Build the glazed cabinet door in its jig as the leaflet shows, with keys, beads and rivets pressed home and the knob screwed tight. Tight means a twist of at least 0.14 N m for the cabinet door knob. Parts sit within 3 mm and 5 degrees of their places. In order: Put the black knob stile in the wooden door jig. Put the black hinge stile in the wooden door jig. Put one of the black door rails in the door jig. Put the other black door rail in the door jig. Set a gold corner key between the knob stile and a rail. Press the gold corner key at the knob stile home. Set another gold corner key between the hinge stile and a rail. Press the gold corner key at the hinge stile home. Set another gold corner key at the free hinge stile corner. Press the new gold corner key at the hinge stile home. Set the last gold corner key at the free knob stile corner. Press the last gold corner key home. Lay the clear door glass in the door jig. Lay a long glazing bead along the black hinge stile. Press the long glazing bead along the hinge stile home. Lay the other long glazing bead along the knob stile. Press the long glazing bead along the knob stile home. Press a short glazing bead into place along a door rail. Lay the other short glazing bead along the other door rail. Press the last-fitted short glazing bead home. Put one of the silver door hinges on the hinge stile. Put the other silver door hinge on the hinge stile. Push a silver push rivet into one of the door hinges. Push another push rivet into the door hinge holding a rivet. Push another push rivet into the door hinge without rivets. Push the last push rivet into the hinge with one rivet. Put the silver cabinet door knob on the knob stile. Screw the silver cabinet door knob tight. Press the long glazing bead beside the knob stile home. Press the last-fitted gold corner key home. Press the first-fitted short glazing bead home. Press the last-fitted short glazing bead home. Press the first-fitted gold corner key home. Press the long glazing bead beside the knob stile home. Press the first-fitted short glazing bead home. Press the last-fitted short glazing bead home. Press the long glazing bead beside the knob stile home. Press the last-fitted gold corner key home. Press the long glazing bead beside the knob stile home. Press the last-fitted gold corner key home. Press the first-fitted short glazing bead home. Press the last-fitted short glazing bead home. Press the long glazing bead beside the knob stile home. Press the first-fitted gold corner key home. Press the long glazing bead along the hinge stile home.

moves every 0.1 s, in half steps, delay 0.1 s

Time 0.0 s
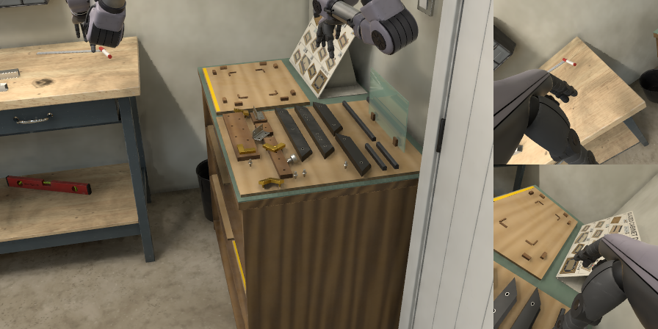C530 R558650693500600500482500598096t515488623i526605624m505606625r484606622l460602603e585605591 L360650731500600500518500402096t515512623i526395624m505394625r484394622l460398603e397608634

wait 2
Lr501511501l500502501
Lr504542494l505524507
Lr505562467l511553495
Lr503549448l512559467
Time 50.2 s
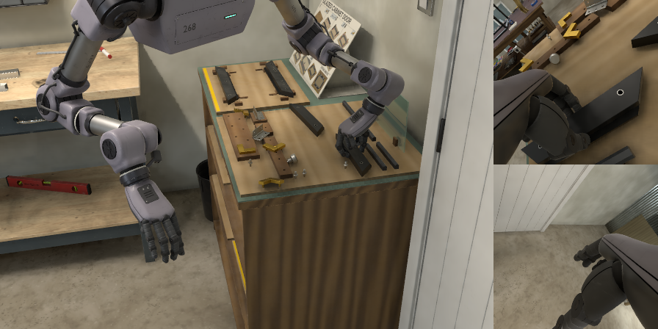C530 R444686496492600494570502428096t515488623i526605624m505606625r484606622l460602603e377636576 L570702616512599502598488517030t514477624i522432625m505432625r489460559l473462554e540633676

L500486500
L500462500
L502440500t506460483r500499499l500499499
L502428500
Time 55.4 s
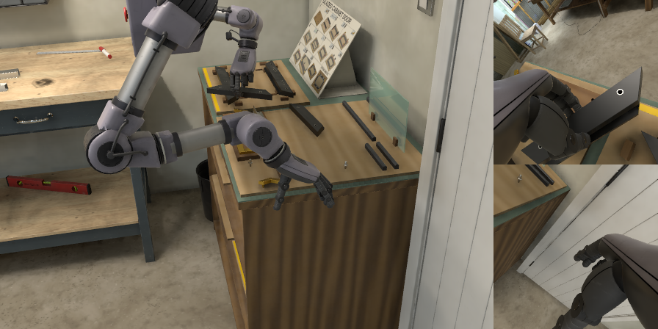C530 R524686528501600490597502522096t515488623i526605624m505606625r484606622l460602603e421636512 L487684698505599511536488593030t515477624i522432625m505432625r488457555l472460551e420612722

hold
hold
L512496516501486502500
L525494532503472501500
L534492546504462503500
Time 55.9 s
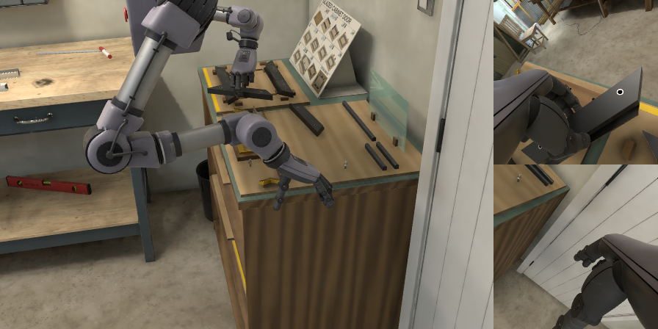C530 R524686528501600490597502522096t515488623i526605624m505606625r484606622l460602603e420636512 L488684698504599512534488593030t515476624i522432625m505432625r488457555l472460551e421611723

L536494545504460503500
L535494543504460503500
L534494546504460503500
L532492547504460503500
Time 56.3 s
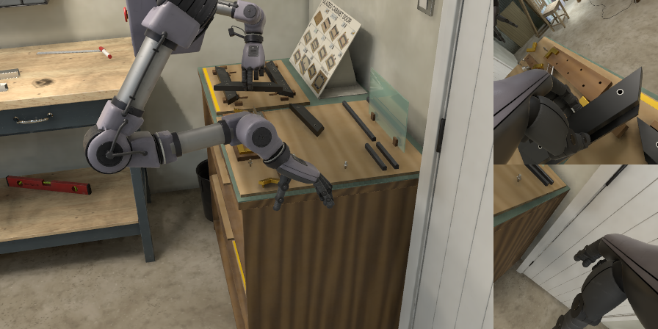C530 R524686528501600490597502522096t515488623i526605624m505606625r484606622l460602603e420636512 L495683708498599514507486599030t515477624i522432625m505432625r488457555l472460551e425606727

L534494546504462503500
L531494545504460503500
L531496545503460501500
L528494544503462501500
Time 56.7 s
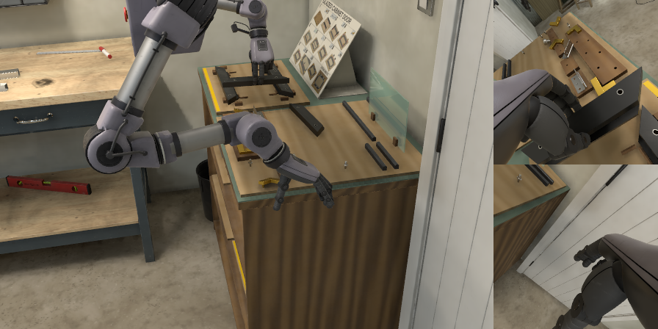C530 R524686528501600490597502522096t515488623i526605624m505606625r484606622l460602603e420636512 L501682717491599515479484596030t515477624i522432625m505432625r488457555l472460551e428604728

L529494546501460502500
L526496543502460504500
L524496544502460504500
L521496543501462502500
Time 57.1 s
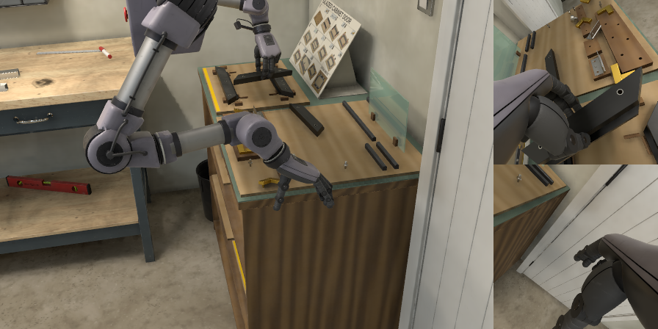C530 R524686528501600490597502522096t515488623i526605624m505606625r484606622l460602603e420636512 L507681726485598512453482587030t515477624i522432625m505432625r488457555l472460551e430604729

L520496546503460501500
L518498545501462502500
L517498543501460502500
L516498541501460502500
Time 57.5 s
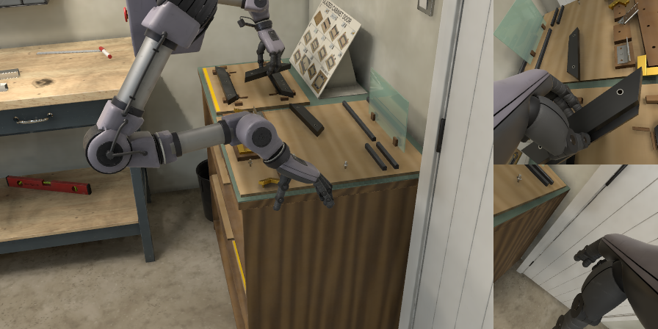C530 R524686528501600490597502522096t515488623i526605624m505606625r484606622l460602603e420636512 L511680735481598508431481570030t515477624i522432625m505432625r488457555l472460551e431604729

L512498543501460502500
L511498544501460502500
L508498543502462499500
L507500541502462499500
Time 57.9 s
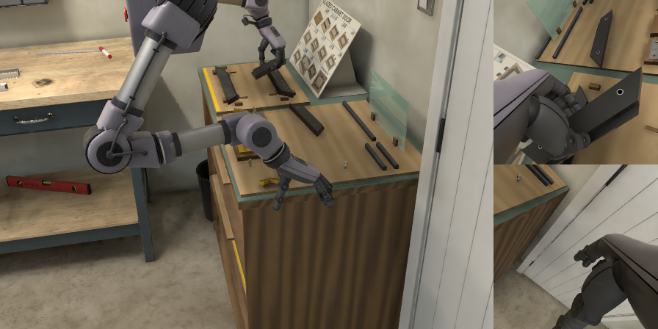C530 R524686528501600490597502522096t515488623i526605624m505606625r484606622l460602603e420636512 L513680744478597502414480548030t515476624i522432625m505432625r488457555l472460551e432604729

L504500540500460500500
L503500541500460500500
L501500542500460500500
L498502541502460499500
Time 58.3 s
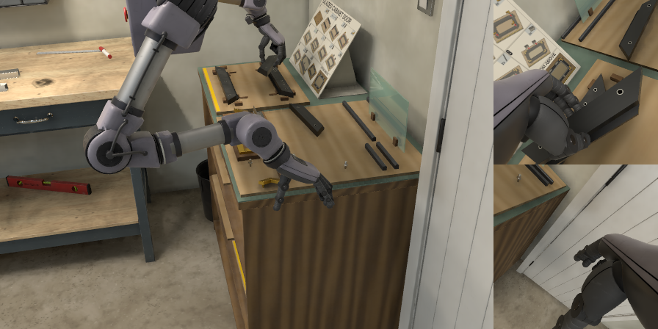C530 R524686528501600490597502522096t515488623i526605624m505606625r484606622l460602603e420636512 L514680752478597496405480522030t515476624i522432625m505432625r488457555l472460551e432602730

L497502539502460499500
L494502538502462499500
L494502538502462499500
L493502539502460499500
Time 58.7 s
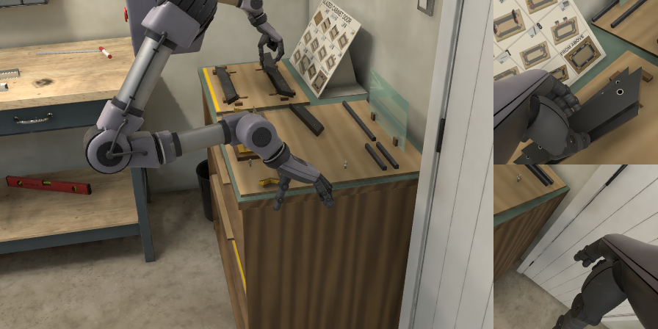C530 R524686528501600490597502522096t515488623i526605624m505606625r484606622l460602603e420636512 L513681760480598490402480494030t515476624i522432625m505432625r488457555l472460551e431600731

L490502538502460499500
L487504538503460501500
L487504538503460501500
L486504536502460499500
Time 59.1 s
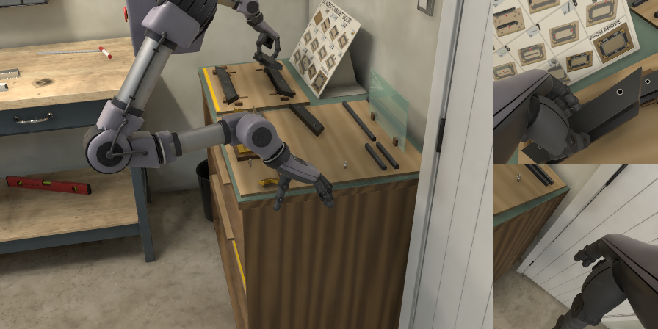C530 R524686528501600490597502522096t515488623i526605624m505606625r484606622l460602603e420636512 L512681768484598486408480467030t515476624i522432625m505432625r488457555l472460551e430599731

L485504537502460499500
L483504537504460498500
L482506536504460500500
L479506535504460500500
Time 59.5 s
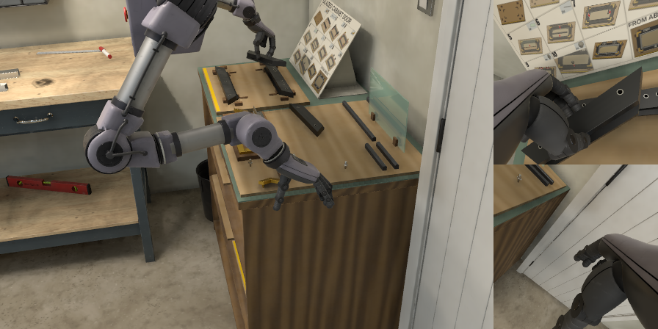C530 R524686528501600490597502522096t515488623i526605624m505606625r484606622l460602603e420636512 L509682775489598483421481442030t515476624i522432625m505432625r488457555l472460551e429600730

L479506535503460501500
L477506536503460501500
L479506535504460500500
L477506534504462500500
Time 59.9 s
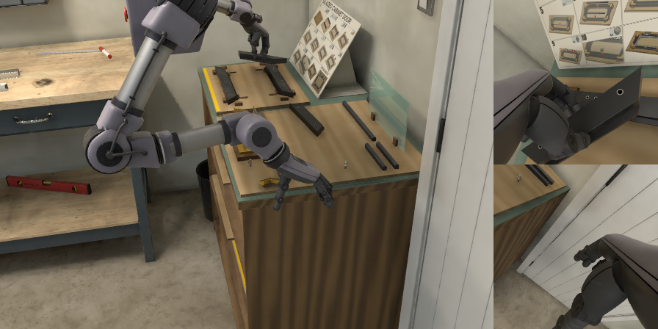C530 R524686528501600490597502522096t515488623i526605624m505606625r484606622l460602603e420636512 L505684782494598483441482421030t515476624i522432625m505432625r488457555l472460551e428603729

L477506534503460501500
L475506535504460503500
L477506534504460503500
L474508533504460503500
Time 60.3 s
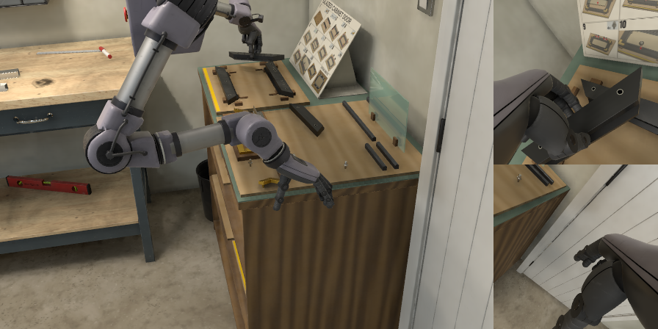C530 R524686528501600490597502522096t515488623i526605624m505606625r484606622l460602603e420636512 L500685789498599484465484408030t515476624i522432625m505432625r488457555l472460551e429607727

L474506533504460503500
L474506533504460503500
L474508533504462503500
L474516533505462502500
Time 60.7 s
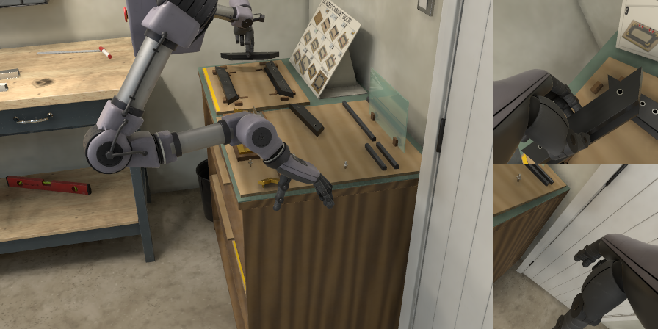C530 R524686528501600490597502522096t515488623i526605624m505606625r484606622l460602603e420636512 L495686796501599485493485401030t515476624i522432625m505432625r488457555l472460551e433612725

L478524531504464503500
L487530518504476503500
L493530508501488502500
L496518502
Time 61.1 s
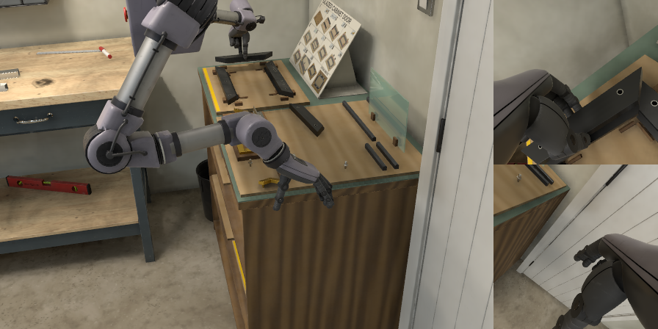C530 R524686528501600490597502522096t515488623i526605624m505606625r484606622l460602603e420636512 L490691802503599488517487402030t515476624i522432625m505432625r488457555l472460551e441619722

hold
hold
L503500501
hold
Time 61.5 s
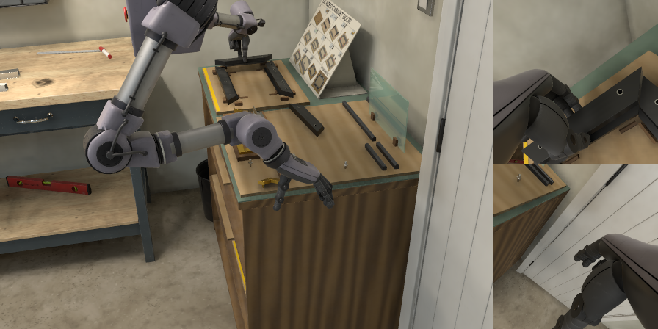C530 R524686528501600490597502522096t515488623i526605624m505606625r484606622l460602603e420636512 L490693802503599488518487402030t515476624i522432625m505432625r488457555l472460551e443621721

hold
L495506509512502501500
L495514516521504501500
L495518509516504501500
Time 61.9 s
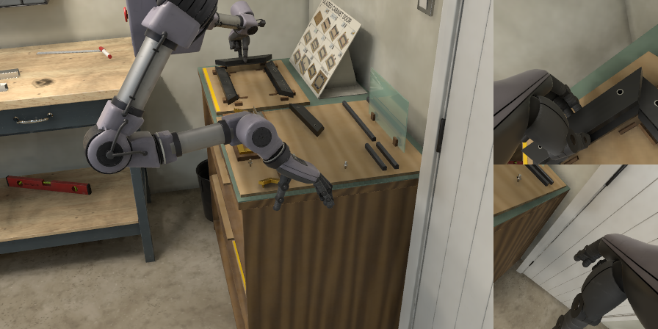C530 R524686528501600490597502522096t515488623i526605624m505606625r484606622l460602603e420636512 L490694803502600491518490402030t515477624i522432625m505432625r488457555l472460551e443622720

L501514502
L504508494
L504506489
L500508491
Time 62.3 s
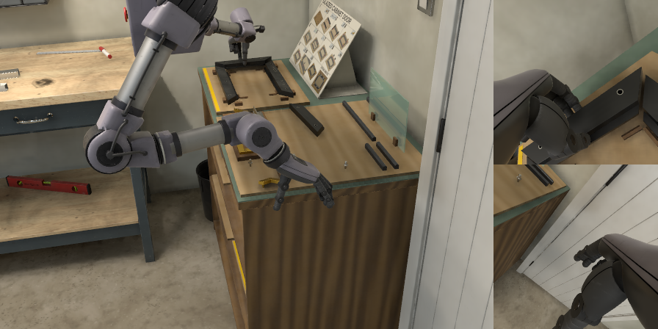C530 R524686528501600490597502522096t515488623i526605624m505606625r484606622l460602603e420636512 L490697804502600498516497401030t515477624i522432625m505432625r488457555l472460551e443625718

L501510497
L500510500
L500510500
L499508503t506460483m500519493
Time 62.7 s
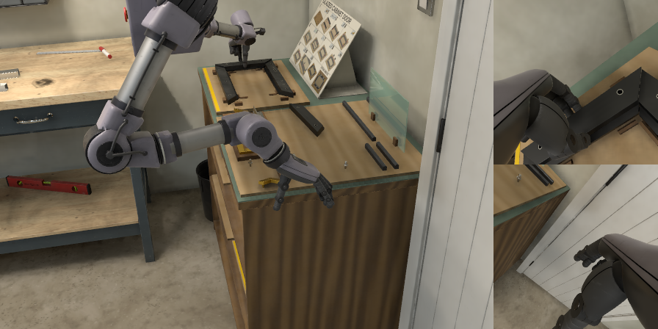C530 R524686528501600490597502522096t515488623i526605624m505606625r484606622l460602603e420636512 L490699803502600498516497401030t515477624i522432625m505432625r488457555l472460551e444626717

L499508503
L498508505
L498508505i498519494m500516494
L498512505
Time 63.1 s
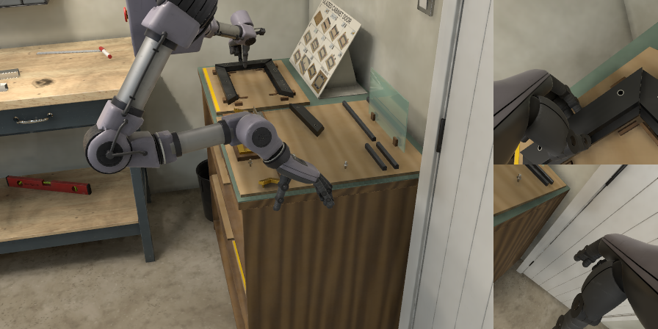C530 R524686528501600490597502522096t515488623i526605624m505606625r484606622l460602603e420636512 L490699803502600498516497401030t515479624i522434624m505434625r488457555l472460551e445626717

L499516503
L500516500t505456483m500517492
L500514496
hold
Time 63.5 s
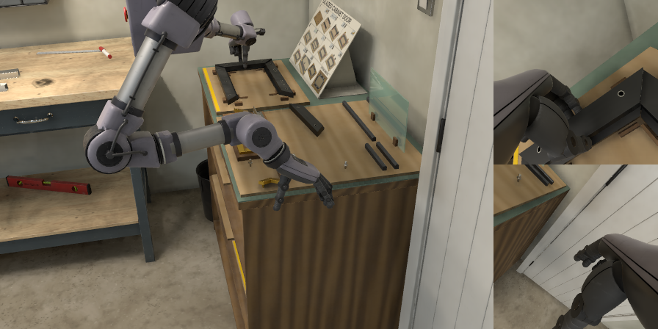C530 R524686528501600490597502522096t515488623i526605624m505606625r484606622l460602603e420636512 L490699804502600498516497401030t515481624i522436624m505437624r488457555l472460551e446626717

hold
hold
L498504496
L498498496
L500494496
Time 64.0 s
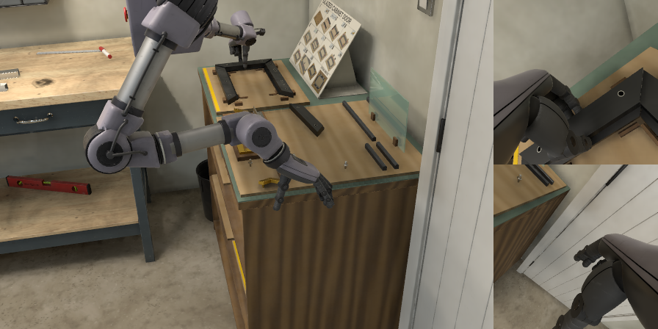C530 R524686528501600490597502522096t515488623i526605624m505606625r484606622l460602603e420636512 L490699804502600498516498401030t515480624i522435625m505436624r488457555l472460551e445626717

L502492495t504458483i498520492m500519491
L502498495
L502508495
L502508499
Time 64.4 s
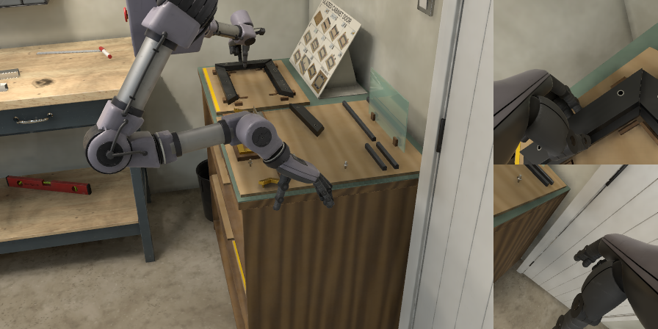C530 R524686528501600490597502522096t515488623i526605624m505606625r484606622l460602603e420636512 L489699803502600498516498401030t515478624i522434625m505434625r488457555l472460551e443626717

L499506503
L499504507
L498502510
L499504507
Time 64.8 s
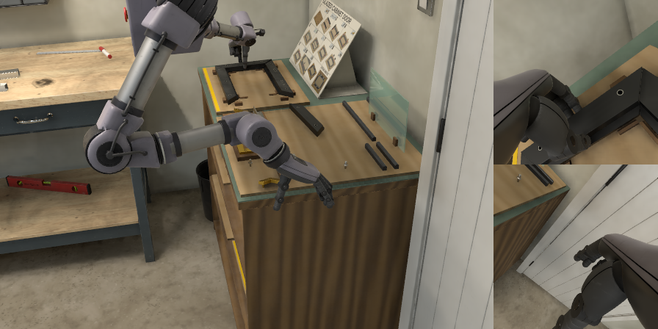C530 R524686528501600490597502522096t515488623i526605624m505606625r484606622l460602603e420636512 L489700803502600497516497401030t515479624i522434625m505434625r488457555l472460551e445626716

L498506505502500499500
L498504501
L499504498
L499504498
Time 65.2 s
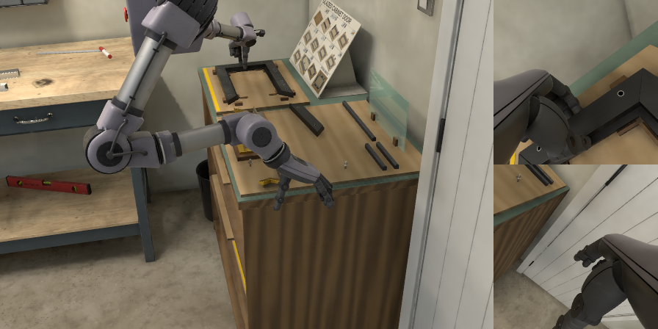C530 R524686528501600490597502522096t515488623i526605624m505606625r484606622l460602603e420636512 L490701804502600497516497401030t514480624i522435625m505435624r488457555l472460551e446626716

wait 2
Lt502477495i499510497m500510496
L499502498t499500500i500501500m500501500
L499498498t500501500i500499500m500499500
L499494498
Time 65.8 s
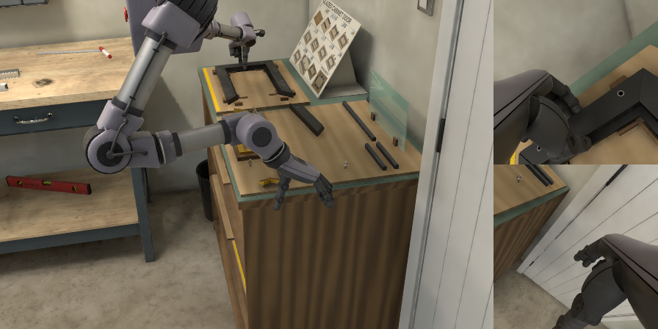C530 R524686528501600490597502522096t515488623i526605624m505606625r484606622l460602603e420636512 L490701804502600498516497401033t514481624i522434625m505434625r488457555l472460551e446627716

L500478500t500500499i500500499
L501464497500502500500t500501500i500499500m500499500
L514454478500508500500t500504500i500495500m500494500r500501502l500501501
L526452454500518500500t501505500i501490501m500490500r500501505l500501504
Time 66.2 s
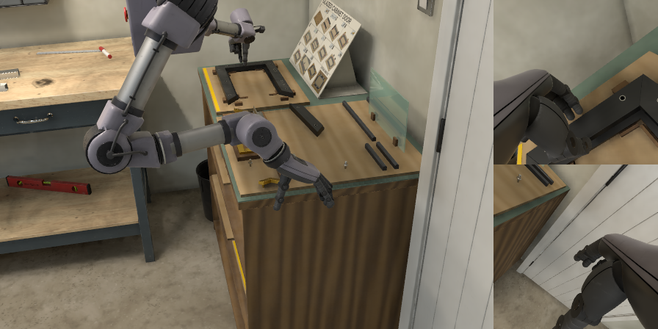C530 R524686528501600490597502522096t515488623i526605624m505606625r484606622l460602603e420636512 L490696803502600498515498401035t514482624i522432625m505432625r488457555l472460551e442625718

L541464426500526500500t501506500i501488500m500489500r500501505l500501505
L550478408498532501500i501492500m500492500r500501505l500501505
L555488399498534501500t500502500r500501505l500501504
L557488398498536501500r500501504l500501504
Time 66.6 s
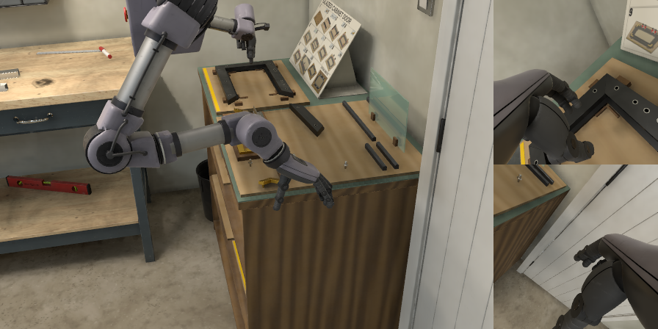C530 R524686528501600490597502522096t515488623i526605624m505606625r484606622l460602603e420636512 L499689787501600498496499400054t515488624i524420625m505420625r488459562l473461556e430619720

L556488401500536500500t500499500r500501503
L556488401500536500500i500499500
L557492398498536501500
L557494398498536501500
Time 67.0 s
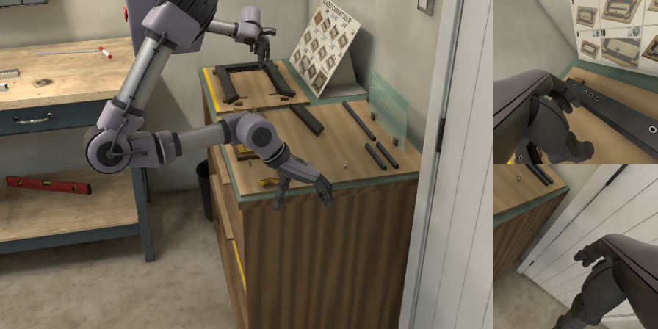C530 R524686528501600490597502522096t515488623i526605624m505606625r484606622l460602603e420636512 L508687770500600499475499403054t515488624i524419625m505419625r489460566l473462559e425621718

L558494400500536500500
L558496400500536500500
L558498400499536498500
L557500398499536498500
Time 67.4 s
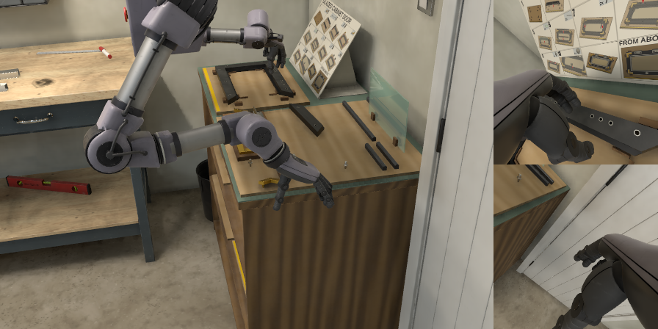C530 R524686528501599490597502522096t515488623i526605624m505606625r484606622l460602603e420636512 L521685746500600499449499414054t515488624i524419625m505419625r489460566l473462560e428632708

L555502399500536500500
L558502400500536500500
L556504401500536500500
L558506400500536500500
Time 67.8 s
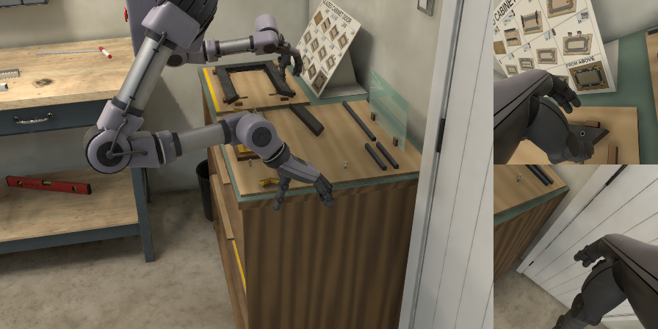C530 R524686528501599490597502522096t515488623i526605624m505606625r484606622l460602603e420637512 L533685726500600500428500430054t515488624i524419625m505419625r489460566l473462560e435645692

L556510401500536500500
L556510401500536500500
L555512399500536500500
L555512399499536498500
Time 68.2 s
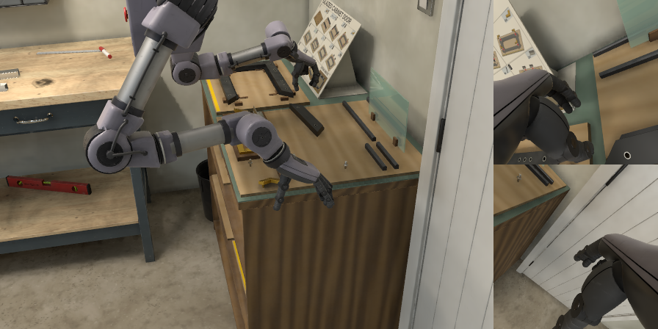C530 R524686528501599490597502522096t515488623i526605624m505606625r484606622l460602603e420637512 L545687705499600501413500451054t515488624i524419625m505419625r489460566l473462560e445653673

L555512404499534498500
L551514405500534500500
L548518416500530500500
L538522432500524500500
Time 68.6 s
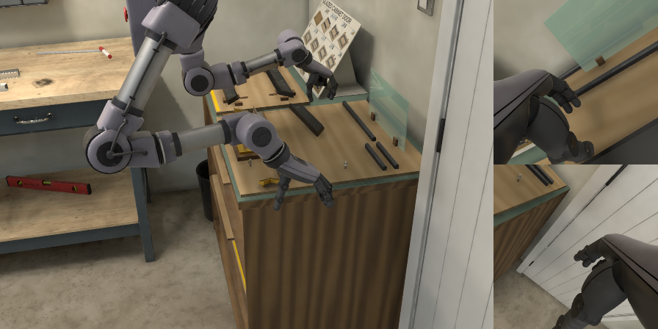C530 R524686528501599490597502522096t515488623i526605624m505606625r484606622l460602603e420637512 L556690685500600501404500473054t515488624i524419625m505419625r489460566l473462560e456655655

L523526460500514500500
L509526482
L501518497
hold
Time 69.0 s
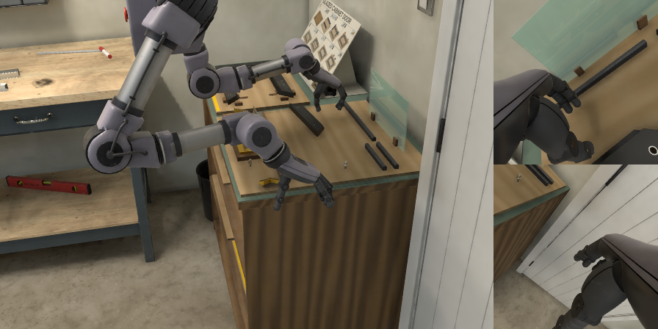C530 R524686528501600490597502522096t515488623i526605624m505606625r484606622l460602603e420636512 L560695678500600501402500482054t515488624i524419625m505419625r489460566l473462560e461654647

hold
hold
L498490501
L498480501500502500500
L500482500
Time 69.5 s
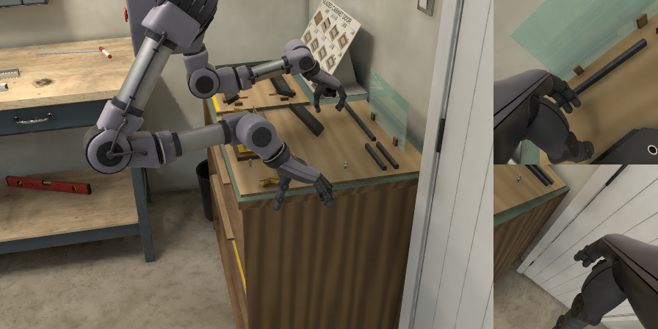C530 R524686528501600490597502522096t515488623i526605624m505606625r484606622l460602603e420636512 L560695678500600501402500482054t515488624i524419625m505419625r489460566l473462560e461655647

hold
L500498500
hold
hold
B494494500
